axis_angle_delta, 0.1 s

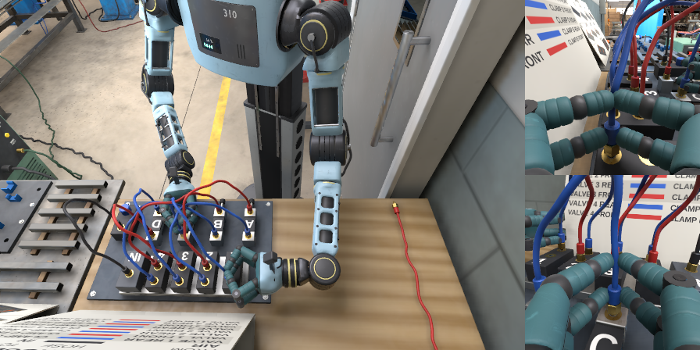R 467 67 937, 73 68 3, 68 -73 5, 2, tips 19 -6 132, 19 12 132, -19 13 131, -19 -10 131. L 521 240 952, 53 -85 -2, -85 -53 -1, 0, tips 19 7 109, 19 -6 107, -19 -11 108, -19 10 108. Base. Camera 670 483 1591, -52 -38 -77, -53 84 -6

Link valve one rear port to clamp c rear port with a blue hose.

right position: -0.1 0.0 -1.2; rotation: -0.57 0.82 0.04 0.7; gripper: 0.0; thumb: 0.0 3.1 -2.1; index: 0.0 -4.2 -3.2; middle: 0.0 -4.1 -3.0; ring: 0.0 3.8 -2.9
left position: 0.0 -0.1 -1.2; rotation: -0.21 0.98 0.02 0.4; thumb: 0.0 -1.3 -1.2; index: 0.0 1.7 -1.6; middle: 0.0 1.9 -1.8; ring: 0.0 -1.8 -1.8
base: 0.0 0.0 0.0
